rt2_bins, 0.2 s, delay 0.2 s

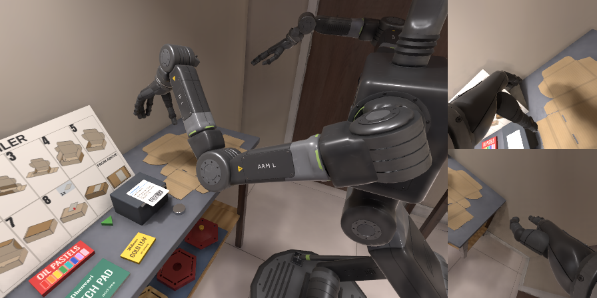R 432 -451 1070, 0 2 -100, 100 5 0, 52, tips 68 79 83, 26 139 102, 4 154 102, -18 145 97, -39 121 88. L 613 111 1023, 0 0 -100, -100 0 0, 96, tips 15 12 123, 21 -106 124, 4 -106 125, -13 -107 122, -28 -104 102. Base. Camera 97 631 1364, 40 -74 -55, -88 -48 1

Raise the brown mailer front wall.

0 136 126 94 134 130 160 115 128 128 128 128 128 128 128 128 128 128 128 128 128 128 128 128 128 128 128 128 128 0 128 128 128 128 128 128 128 128 128 128 128 128 128 128 128 128 128 128
